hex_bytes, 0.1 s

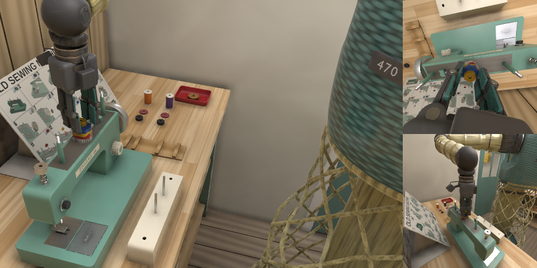R -230 447 659, 0 100 0, -62 0 -78, 35. Base. Camera 694, 5 58 81, 100 -9 0

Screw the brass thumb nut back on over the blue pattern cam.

7FE8018068008005A5B03800800800
